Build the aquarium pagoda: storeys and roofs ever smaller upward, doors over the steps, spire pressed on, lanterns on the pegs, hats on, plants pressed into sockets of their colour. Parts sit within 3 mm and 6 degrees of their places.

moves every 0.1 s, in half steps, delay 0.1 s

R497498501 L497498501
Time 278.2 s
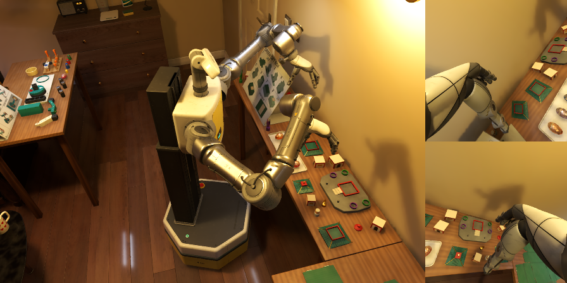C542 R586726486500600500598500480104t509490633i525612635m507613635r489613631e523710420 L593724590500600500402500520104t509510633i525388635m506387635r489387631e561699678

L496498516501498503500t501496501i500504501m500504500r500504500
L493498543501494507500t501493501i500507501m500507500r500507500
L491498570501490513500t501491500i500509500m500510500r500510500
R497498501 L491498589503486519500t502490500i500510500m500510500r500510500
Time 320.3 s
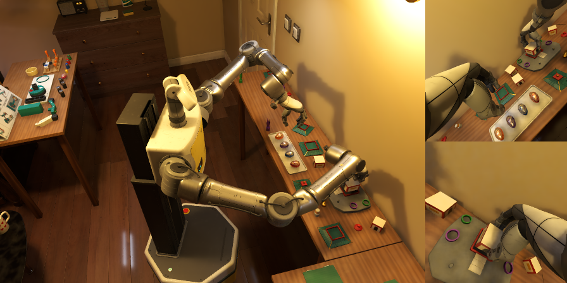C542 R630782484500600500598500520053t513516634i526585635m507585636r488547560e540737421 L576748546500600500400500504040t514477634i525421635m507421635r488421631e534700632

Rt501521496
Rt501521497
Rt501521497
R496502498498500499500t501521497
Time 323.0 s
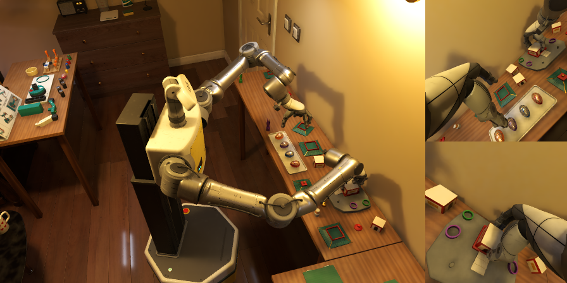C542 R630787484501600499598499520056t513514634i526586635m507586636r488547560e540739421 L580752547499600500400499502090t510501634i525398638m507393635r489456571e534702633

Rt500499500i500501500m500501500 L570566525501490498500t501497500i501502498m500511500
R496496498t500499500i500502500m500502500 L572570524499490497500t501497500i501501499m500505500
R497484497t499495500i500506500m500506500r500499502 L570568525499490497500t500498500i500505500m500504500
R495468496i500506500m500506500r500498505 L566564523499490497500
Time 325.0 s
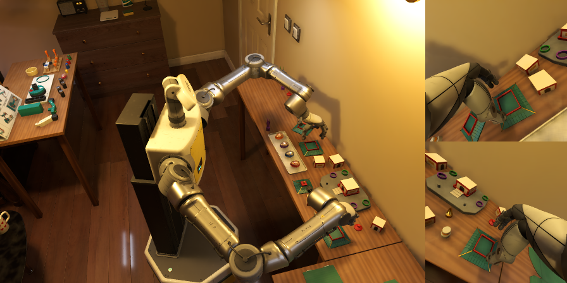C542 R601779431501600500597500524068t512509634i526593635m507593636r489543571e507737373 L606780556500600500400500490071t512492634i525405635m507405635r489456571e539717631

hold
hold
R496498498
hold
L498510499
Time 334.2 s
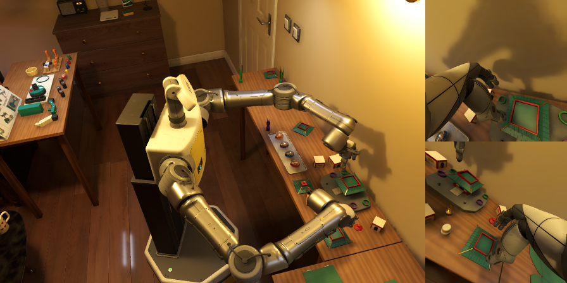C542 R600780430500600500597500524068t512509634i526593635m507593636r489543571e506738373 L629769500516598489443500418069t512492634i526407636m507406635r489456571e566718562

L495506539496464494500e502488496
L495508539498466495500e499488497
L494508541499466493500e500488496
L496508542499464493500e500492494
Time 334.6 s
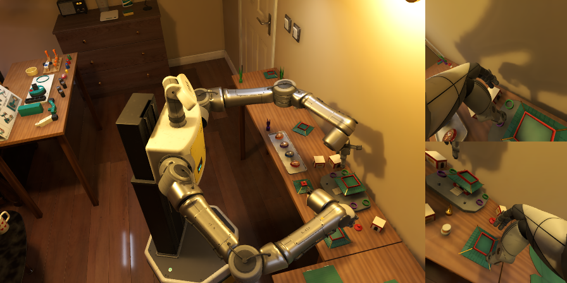C542 R600780430500600500597500523068t512509634i526593635m507593636r489543571e506738373 L628771509523597492466500406069t512492634i526407636m507406635r489456571e565715563

L497504540499464493500e499488493
L493508538499464493500e500492489
L495508539499464493500e499494491
R499496502 L495506537499464493500e498490490
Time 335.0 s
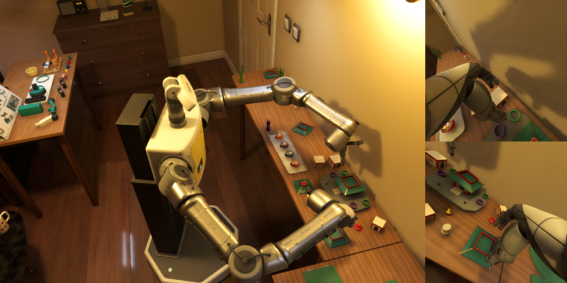C542 R600780430500600500597500524068t512509634i526593635m507593636r489543571e506738373 L628773517531595498493500400069t512492634i526407636m507406635r489456571e565713564

L495508537500466494500e499494487
L496508535502468494500e498494484
L496512531502472494500e498496484
L496522524500478496500e502508486
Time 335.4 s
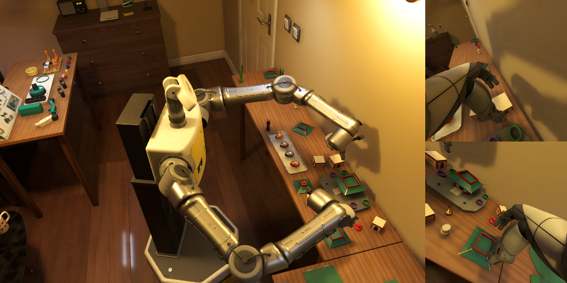C542 R600780430500600500597500523068t512509634i526593635m507593636r489543571e506738373 L628775525535593507518500402069t512492634i526407636m507406635r489456571e565710563

L498524516499486497500e502510486
L498516510501494498500e500502485
Le500496485
hold
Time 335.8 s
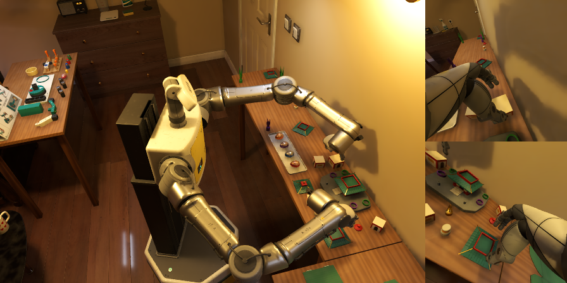C542 R600780430500600500597500523068t512509634i526593635m507593636r489543571e506738373 L628779528537592510527500404069t512492634i526407636m507406635r489456571e565710561

hold
hold
L497516501m500501500
L496532498t500497500i500503500m500503500
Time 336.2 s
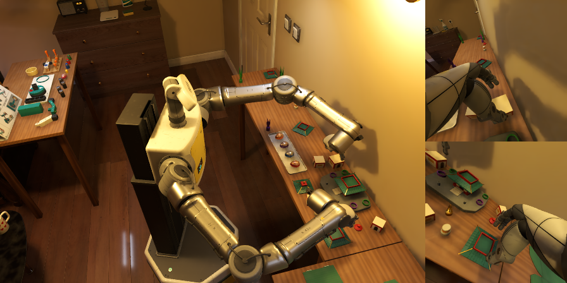C542 R600780430500600500597500523068t512509634i526593635m507593636r489543571e506738373 L628779528537592510527500404069t512492634i526407636m507406635r489456571e565709560

L496542498t500496500i500502500m500502500
L498544499499500502500t500500499i500500499
L497540501t500499500i500501500m500501500
L497528503
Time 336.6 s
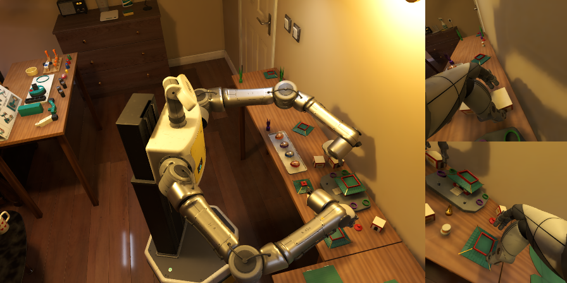C542 R600780430500600500597500523068t512509634i526593635m507593636r489543571e506738373 L628788527536593510527500404065t512489634i526409635m507409635r489456571e565714559

L497514503
hold
hold
Lt500499500i500501500m500502500
Lt501496500i500505500m500505500
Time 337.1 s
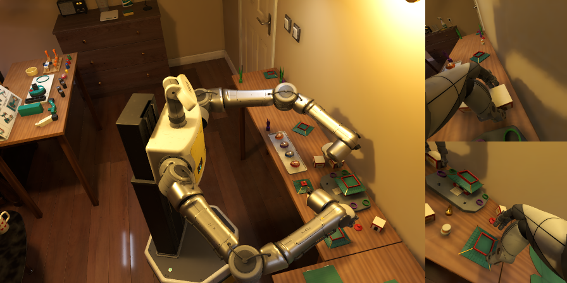C542 R600780430500600500597500524068t512509634i526593635m507593636r489543571e506738373 L627792527536593510527500404063t512489634i526410636m507409635r489456571e565717558

Lt501492500i500508500m500508500
Lt502491500i500505500m500505500
Lt501496500i500505500m500505500
Li500502499m500502499
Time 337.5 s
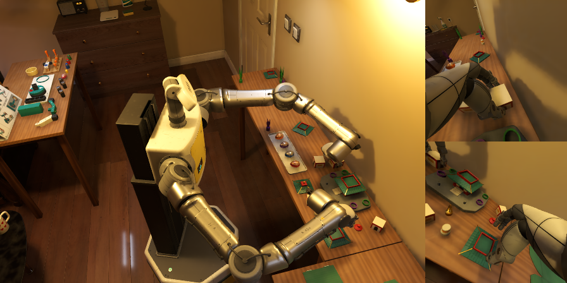C542 R600780430500600500597500523068t512509634i526593635m507593636r489543571e506738373 L627792527536593510527500404050t513482634i526416636m507416636r489456571e565717558

Lt500491498i499506499m500506498r500500498
Lt501482497i499509499m500508498r500500497
L497496501t501480496i499509499m499508498r500500497
L498478499500502500500t501480496i499511498m499511498r500500497
L498458495500508500500t501480496r500500497
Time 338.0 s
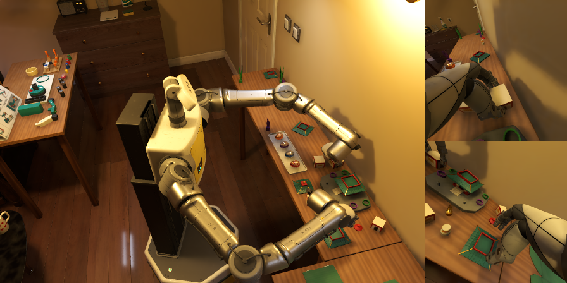C542 R600780430500600500597500523068t512509634i526593635m507593636r489543571e506738373 L627792527536593510527500404047t513481634i525418635m507418635r489456568e565717558

L496452488500518500500t501480496r500500497
L498456480500528500500t501479496r500499497
L500462474500534500500t501479496r500499497
L501466472500536500500t501479496r500499497
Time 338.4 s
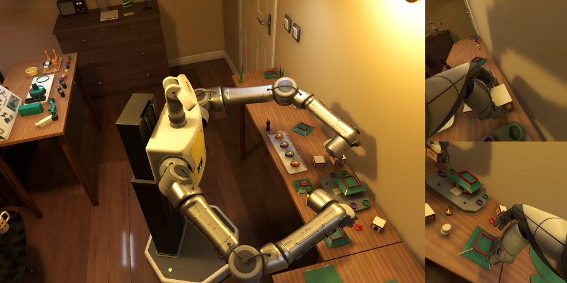C542 R600780430500600500597500524068t512509634i526593635m507593636r489543571e506738373 L627783524537593505514500401047t513481634i525418635m507418635r489456565e565710560

L499468471498538499500t501479496r500499497
L499470471498538499500t501479496
L501470472500538500500t501479496r500499499
L502470470500538500500t501479496r500499499
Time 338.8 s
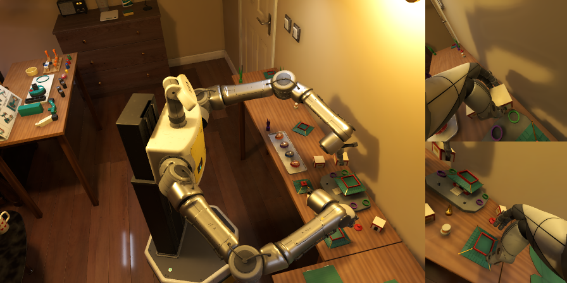C542 R600780430500600500597500524068t512509634i526593635m507593636r489543571e506738373 L628777517537593495486500401047t513481634i525418635m507418635r489455561e564703563

L500468470500538500500t500479496
L499468471500538500500t500479496
L501470472498538499500t500479496
L502472470498538499500t500479496
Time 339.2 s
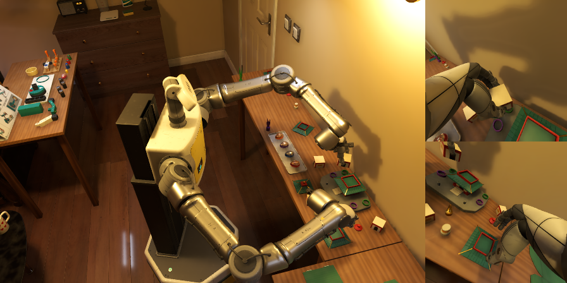C542 R600780430500600500597500524068t512509634i526593635m507593636r489543571e506738373 L628771509534593485458501409047t513481634i525418635m507418635r489454560e563698566

L502474470500538500500t500479496
L502474470500538500500t500479496
L502476470498540499500t500479496
L502478470498538499500t500479496
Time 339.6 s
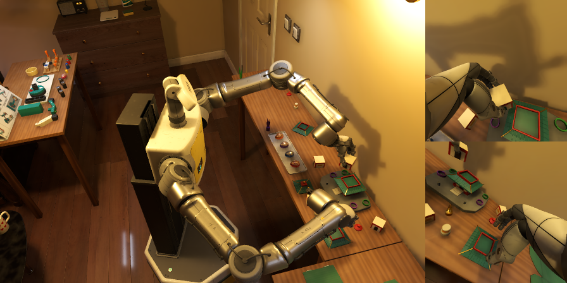C542 R600780430500600500597500523068t512509634i526593635m507593636r489543571e506738373 L629765502528593477434501425047t513481634i525418635m507418635r489454560e562695570

L502484470498538499500t500479496
L502490470498538499500t500479496
L502498470498538499500t500479496
L502506470498538499500t500479496m500510497
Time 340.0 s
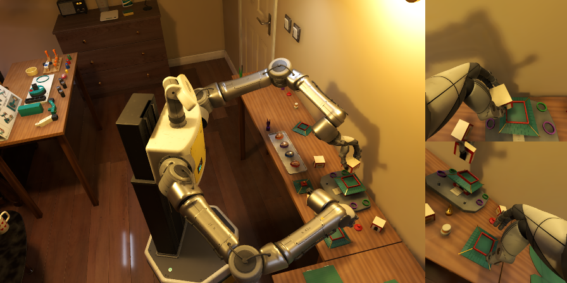C542 R600780430500600500597500524068t512509634i526593635m507593636r489543571e506738373 L629762494520593469415501447047t513481634i525418635m507418635r489454560e561694573

L502516470498536499500t499479496
L503522473498534499500t499479496
L502532479498526499500t499479496
L499536487498516499500t499479496
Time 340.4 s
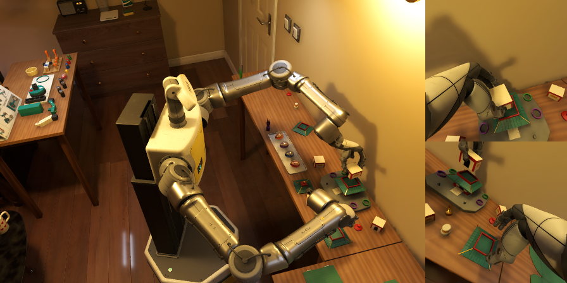C542 R600780430500600500597500523068t512509634i526593635m507593636r489543571e506738373 L630766487511593465404501472047t513481634i525419635m507419635r489454560e562699575

L498524495t499479496
L497506501500502500500t499479496
Lt499479496
Lt499479496
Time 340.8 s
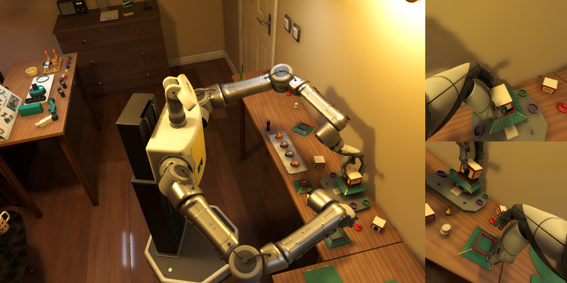C542 R600780430500600500597500524068t512509634i526593635m507593636r489543571e506738373 L630771485508593464402501479047t513481634i525419635m507419635r489454560e563702575

Lt499479496
Lt499479496
R497500501 Lt499479496
R497514501 L497502503498500499500t499479496
R497530501 L497508503t499479496
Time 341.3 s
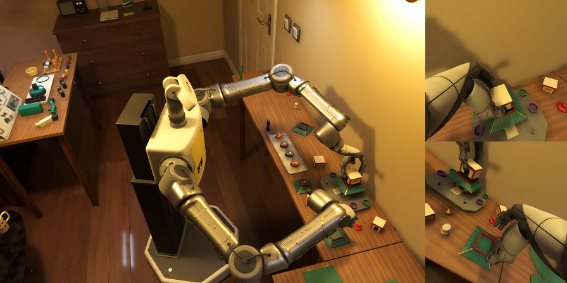C542 R600780430500600500597500523068t512509634i526593635m507593636r489543571e506738373 L630771485508593464402501479047t513481634i525419635m507419635r489454560e563703575

R500542500 L497512503t499479496
R500546500 L497512501t499479496
R497540501 L497514501t499479496i500510499
R497528501 L497512501t498479496
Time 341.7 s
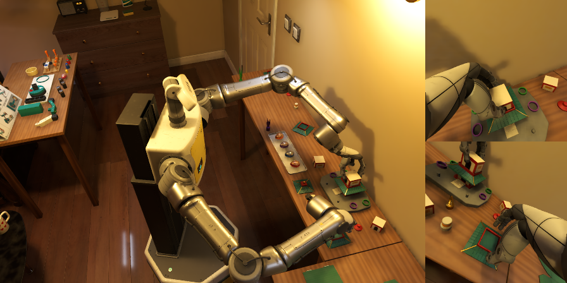C542 R600790430500600500597500524068t512509634i526593635m507593636r489543571e505742373 L630774485508593464402501479047t513481634i525419635m507419635r489454560e563704575

R497512501 L497506501t498479496
R497502501 Lt498479496
Lt498479496
Lt498479496
Lt498479496
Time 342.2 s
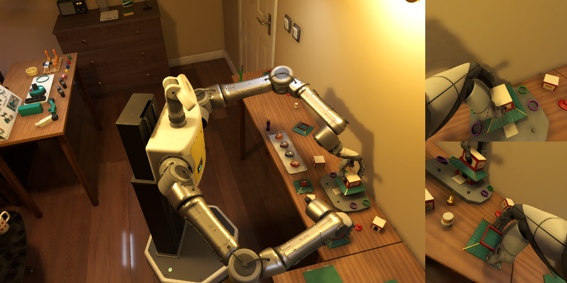C542 R600793430500600500597500524068t512509634i526593635m507593636r489543571e505744373 L630776485508593464402501479047t513481634i526419636m507418635r489454560e564705575

Lt498479496
R498498504 Lt498479496
Lt498479496
Lt498479496
Lt498479496
Lt498479496
Lt498479496
Rt501503500i500496500m500496500 Lt499489498i499505499m500505499
Rt501507500i500493500m500493500 Lt500499500i500501500m500501500
Rt502509500i500490500m500490500 Lt500501500i500499500m500499500
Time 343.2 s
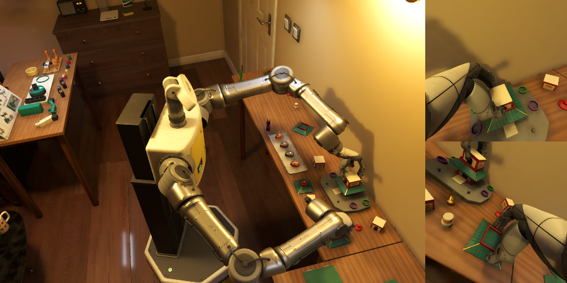C542 R600793430500600500597500524067t512509634i526592635m507592636r489543571e505744374 L630776485508593464402501479047t513482634i526419636m507418635r489454560e564705575

Rt502510500i500495500m500495500
Rt501503500i500495500m500495500 Lt500501500i500499500m500499500
Ri500498500m500498499 Li500499500m500499500
Rt500507499i499495499m499495498r500500498 Lt499504500i500495500m500495500r500500501
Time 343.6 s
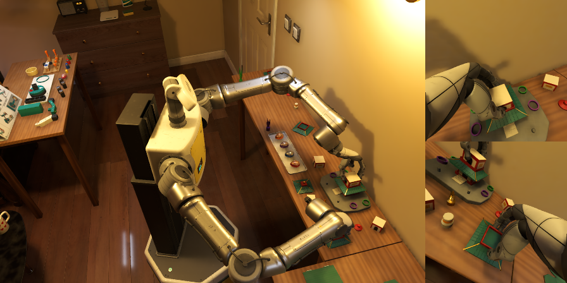C542 R600793430500600500597500524051t513517634i526584635m507584636r489543571e505744374 L630775485508593464402501479051t513484634i526417636m507417635r489454560e564705575

Rt501515498i499493499m499493498r500500497 Lt499505500i500493500m500494500r500502505
Rt501517497i499493499m500492498r500500497 Lt499503500i500495500r500503507
R498496504t501518497i499491499m500491498r500500497 Lr500503507
Rt501518497r500500497 Lr500501506
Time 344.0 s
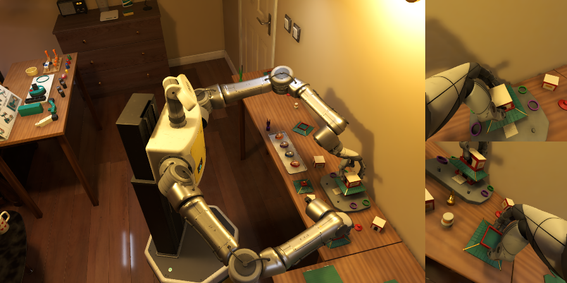C542 R600793430500600500597500524049t513518634i525583635m507583635r489543569e505744374 L630776485508593464402501479061t512488634i526411636m507411635r489456565e564705574

Rt501517497r500500497 Li499500500
R499486502t501517497r500500497 L497490503
R500468504t501517497r500501497 L496474505r500500501
R506448518t500517497r500501497 L490466518504502502500
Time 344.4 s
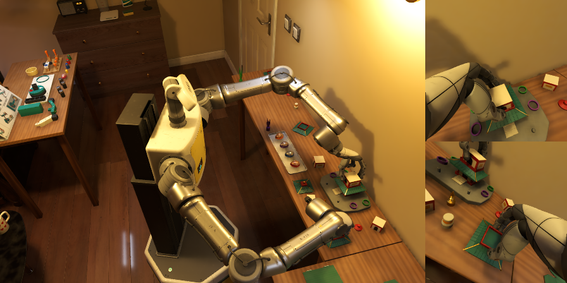C542 R601792430500600500597500524048t513518634i525582635m507582635r489543565e505743374 L630775485508593464402501479062t512488634i525410636m507410635r489457570e564705575

R517436537t500517497 L479470539510506502500
R529430555t500517497r500501498 L469484559514508502500
R536430569t500517497 L463498573518510503500
R538430574500502500500t500517497r500501499 L460508581520512504500
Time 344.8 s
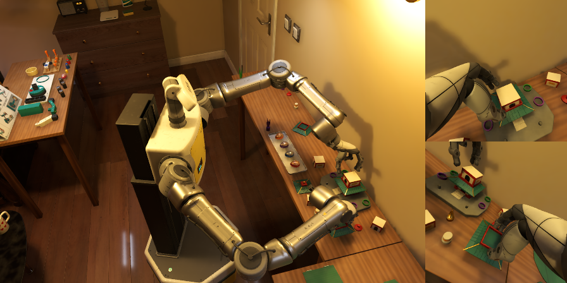C542 R604780437500600500597500524048t513518634i525582635m507582635r489545562e512738378 L626770493507595469402501483062t512488634i525410636m507410635r489457571e562700581

R539432577t500517497r500502499 L457512584522514505500
R540438581t500517497 L457512584522514505500
R543450585t500517498e564482581 L457512584522514505500
R547464589498502499500t500517498e561486588 L456514579523512503500
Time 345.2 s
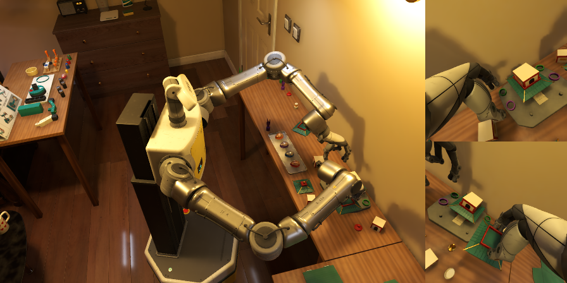C542 R613766454500600500597500523048t513518634i525582635m507582635r489547560e525730390 L617772510503599483400501492062t512488634i525410636m507410635r489457571e557696594

R548478593t500517497 L461514573521512502500
R549486592t500518497m500492499 L470516557516510502500
R546494586501502498500t500518497 L479526535510506502500
R536506569t500518497 L488524514
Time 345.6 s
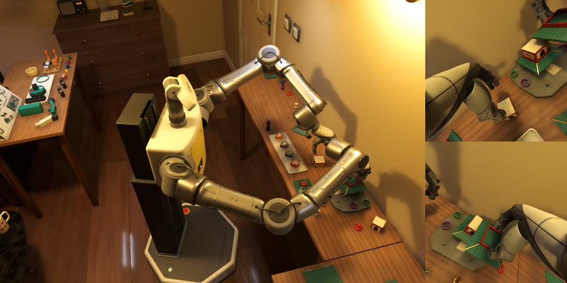C542 R624761473499600499598501522048t513518634i525582635m507582635r489547560e537726410 L609776526501600497400501501062t512488634i525410636m507410635r489457571e552694604

R523522544t499518497m500491498 L494512504
R511524520t499518497i500491499 L498502499502500501500
R502512505t499518497
Rt499518497
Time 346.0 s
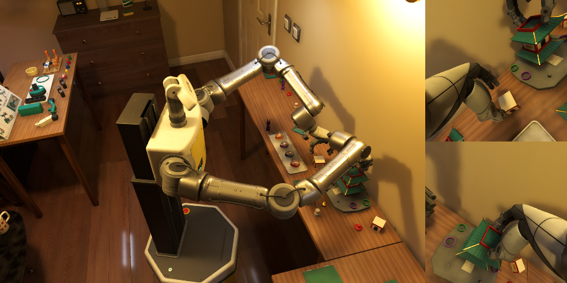C542 R630764484499600499598501521048t513518634i526582635m507582636r489547560e541726421 L608779529500600499400500502062t512488634i525410636m507410635r489457571e552695605

Rt499518497
R496498498501500498500t499518497
Rt499518497
Rt499518497
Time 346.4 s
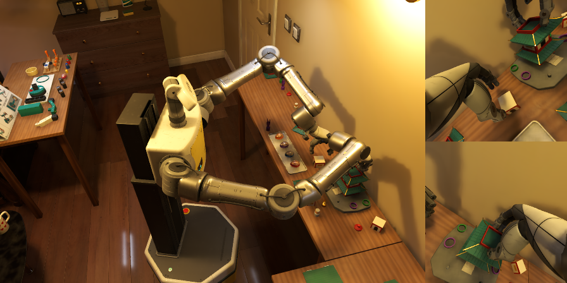C542 R630765485500600500598500521048t513518634i526582636m507582636r489547560e541727421 L608779529500600500400500502062t512488634i525410636m507410635r489457571e552695605

Rt499518497
Rt499518497 L496498498
R495498496t499518497 L495498496
Rt499518497
R497498497t499518497
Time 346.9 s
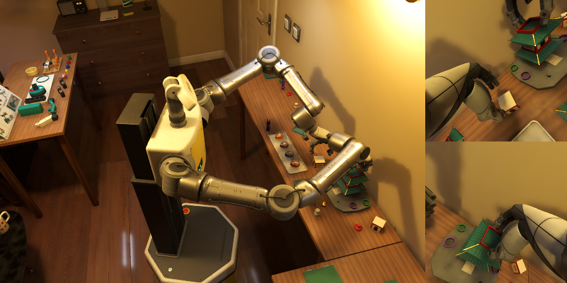C542 R630765484500600500598500521048t513518634i526582636m507582636r489547560e541727421 L608779528500600500400500502062t512488634i525410636m507410635r489457571e552695605

Rt499518497
Rt499518497
Rt499518497 L499500497t500499500i500501500m500501500
R498500499500502500500t499518497 L499512497t500497500
R499504497500504500500t499518497 L499528497t500492500i500504500m499504500r500499499
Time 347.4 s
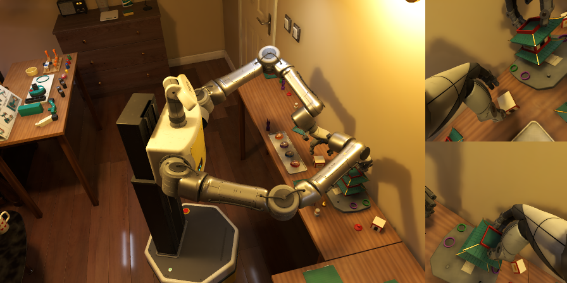C542 R630765484500600500598500521048t513518634i526582636m507582636r489547560e541727421 L608779528500600500400500502061t512488634i525411636m507411635r489457571e553695604

R499510497t500518497 L499542497t500499500i501500500m500501500r500500501e513520484
R498512499t500518497 L497546497i500501500r500500501
R496508498t500518497 L496538498m500499500
R496506498t500518497 L496528498
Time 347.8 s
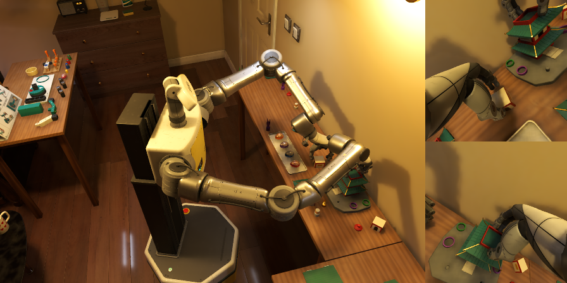C542 R630768484500600500598500519048t513518634i526582636m507582636r489547560e541728421 L608789528500600500400500502057t513485634i526412636m507412635r489457572e555699602

Rt500518497 L496514498
Rt500518497 L496504498
Rt500518497
Rt500518497 L498498499
Rt500514498i499493499m499493499 Lt500498500i500501500m500501500
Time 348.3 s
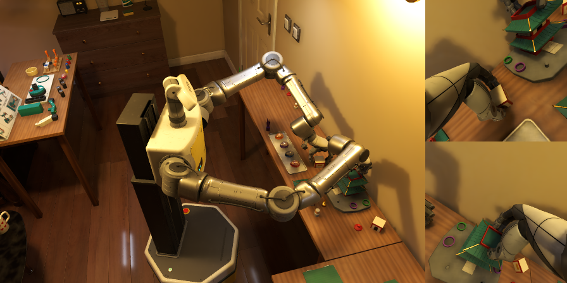C542 R630768484500600500598500519048t513518634i526582636m507582636r489547560e541728421 L608792528500600500400500502057t513486634i525413636m507412635r489457572e556701602

Rt500505500i500497500m500497500 Lt501495500i500505500m500505500
Rt500499500i500501500m500501500 Lt501492500i500508500m500508500
Lt501495500i500505500m500505500
Ri500501500m500501500 Lt501496500i500506500m500505500
Rt500499500i500501500m500501500 Lt500499500i500502500m500501500
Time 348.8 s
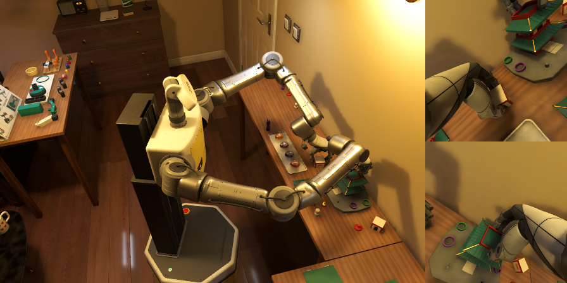C542 R630768484500600500598500519052t513516634i526584636m507584636r489547560e541728421 L608792528500600500400500502044t514480634i525420636m507420636r489457572e556701602

Rt500498500i500503500m500503500 Lt500491499i500505499m500504499r500500498
Rt499494500i500506500m500506500r500499503 Lt501483497i499508498m500507498r500500497
Rt499495500i499506500r500499505 Lt501480495i499510498m500509497r500500497
Rt500498500r500499506 Lt502479495i499512498m500511497r500500497
R496496498r500499506 Lt501480495r500500497
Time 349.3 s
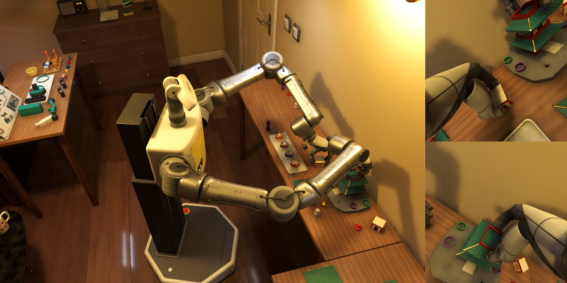C542 R630768484500600500598500519063t512510634i526590636m508590636r489546564e541728421 L608792528500600500400500502041t514478634i525421635m507421635r489457568e556701602

R494482498r500498505 Lt501480496r500500497
R491466496501502498500r500498504 Lt501480496r500500497
R475462483501508498500m499500500 Lt501479496r500499497
R456468465502514501500 L498496499t502479496r500499497
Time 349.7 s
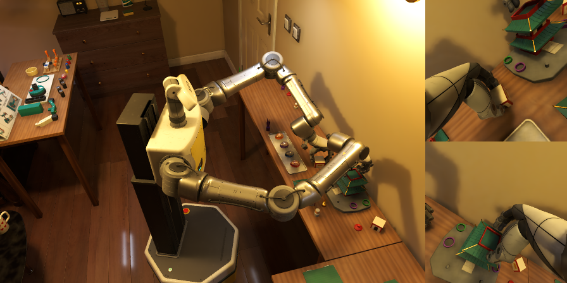C542 R629764483501600500598499518063t512511634i525591636m507590636r489544570e541727420 L608792528500600500400500502041t514479634i526422636m507421635r489456564e556701602

R440484451504516502500r500500501 L497482497t502479496r500499497
R432498446504520502500e469514433 L499462493t502479495r500499498
R430506445502520501500 L504444484501498498500t502479495
R433508446501520503500 L512434472501496498500t502479495r500498499
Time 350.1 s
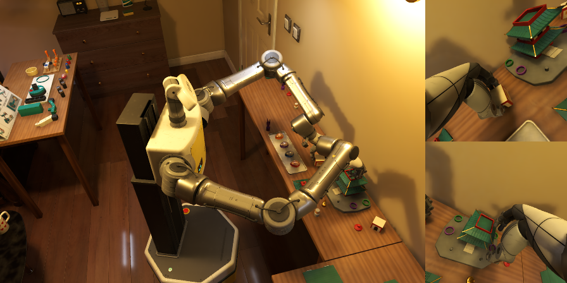C542 R617762473501600502600499505063t512511634i525591636m507590636r489544571e535726407 L609787527500600500400500502041t514479634i526422636m507421635r489455561e555699602

R438510451503518503500 L518428458502492501500t502479495
R441510454503518503500 L524422447500490500500t502479495
R441510454501518503500 L526420442500490500500t502479495
R442510457501518503500 L526422442500490500500t502479495
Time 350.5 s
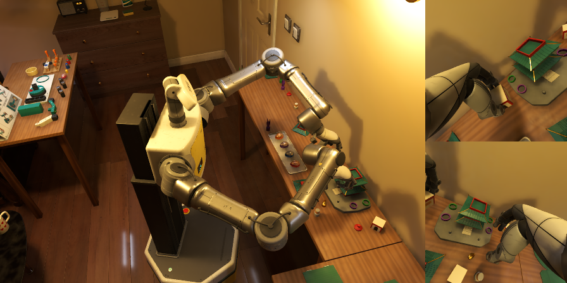C542 R605764464501600504600499493063t512511634i525591636m507590636r489544571e528727394 L612774519500600500400500497041t514478634i526422636m507421635r489453560e556693595

R442510457502516501500 L529428436500490500500t502479495
R444510457502516501500 L532438429500490500500t502479495
R451508462501514503500 L535454421501488498500t502479495
R459506468501512503500 L538470418499488497500t502479495
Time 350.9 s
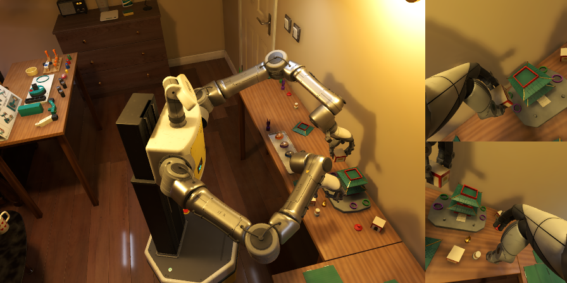C542 R592766454502600505598499479063t512511634i525591636m507590636r489544571e520727384 L620757503499600500401499488041t514478634i526422636m507421635r489453560e558688580

R475502481 L537486420499490497500t502479495
L534498428499492497500t502479495
L525512450499494497500t502479495
R498498504500502500500 L513526473t502479495
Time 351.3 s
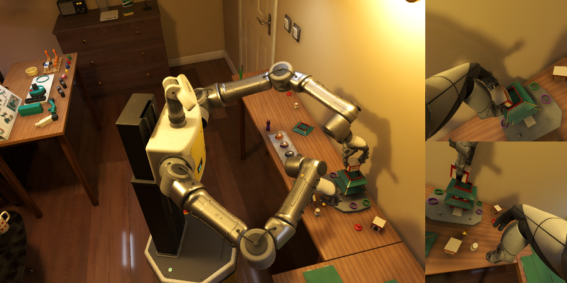C542 R588767450502600506597500475063t512511634i525591636m507590636r489544571e516727380 L628755486499600500402499481041t514478634i526422636m507421635r489453560e561691559

L506520492t502479495
R497498503500500500500 L500508500t502479495
Lt502479495
Lt502479495
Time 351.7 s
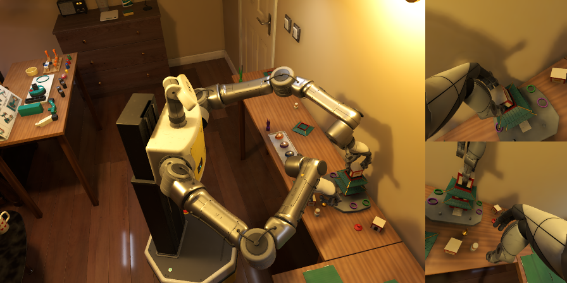C542 R588767450502600506597500475063t512511634i525591636m507590636r489544571e516727380 L630759484500600500402500480041t514478634i526422636m507421635r489453560e561694554

Lt502479495
Lt502479495
Lt502479495
Lt502479495
R498498504 L498496504t502479495
R500498506 L498496506t502479495
Lt502479495
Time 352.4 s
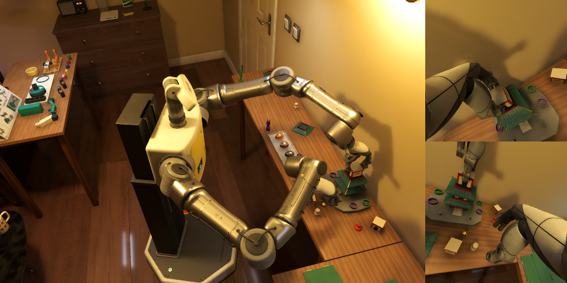C542 R588767451502600506597500475063t512511634i525591636m507590636r489544571e516727380 L630759484500600500402500480041t514478634i526422636m507421635r489453560e561694555

Lt502479495
Lt502479495
Lt502479495
L499500502500498500500t503479495
L498504504498496499500t503479495
L498508504t503479496m499509498
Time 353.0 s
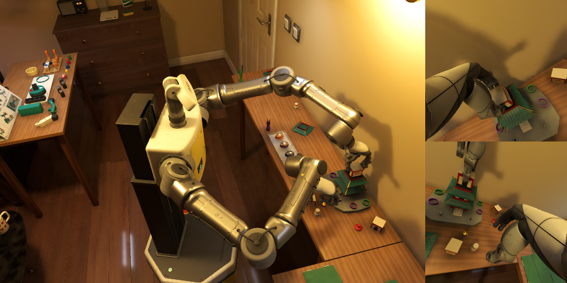C542 R588767451502600506597500475063t512511634i525591636m507590636r489544571e516727381 L630759484500600500402500480041t514478634i526422636m507421635r489453560e561694555

L498510504t503479496
L497512501t503479495
L497514503
L497512503t503480495
